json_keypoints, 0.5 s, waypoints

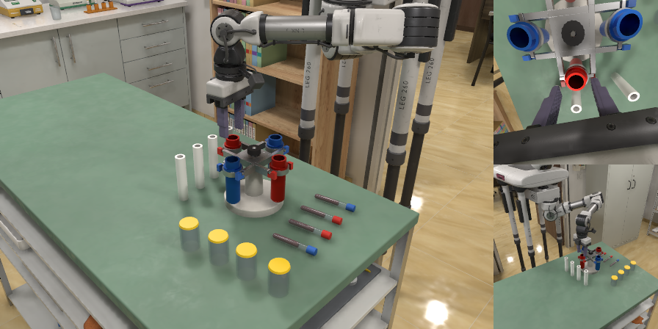R 652 -72 163, 0 0 -100, 100 0 0, 46. Base. Camera 1400 506 608, -71 -51 -50, -58 81 0
{"arm": {"points": [652.3, -72.0, 283.0, 619.4, -71.6, 162.9, 685.6, -71.7, 163.0]}, "base": [0.0, 0.0, 0.000]}

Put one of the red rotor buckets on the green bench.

{"arm": {"points": [653.1, -69.5, 261.3, 629.7, -69.1, 141.3, 675.9, -69.2, 141.2]}, "base": [-0.1, 0.1, 0.000]}
